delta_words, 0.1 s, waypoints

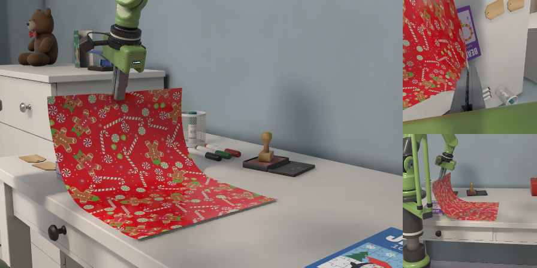R -185 129 1072, -18 94 29, -58 -34 74, 2. Camera 306, 0 19 98, 100 0 0

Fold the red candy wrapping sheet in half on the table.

R right 9 near 11 tipaway 3 tipleft 3 open 3
